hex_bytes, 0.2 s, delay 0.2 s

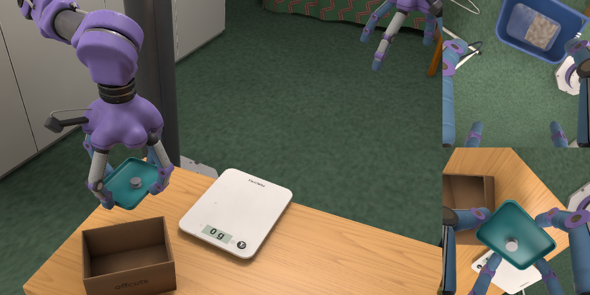R -162 545 622, 0 100 1, 45 -1 90, 114, tips 0 -67 178, 54 0 178, -1 67 178, -50 0 178. L 446 446 981, 0 100 0, -77 0 -64, 195, tips 0 110 179, 110 0 179, 0 -110 179, -110 0 179. Camera 679, 1 60 80, 100 -1 0

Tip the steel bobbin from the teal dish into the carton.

7496A680F83B7C086B7D5800800800800800800800800800800800800800800800800800800000800800800800800800800800800800800800
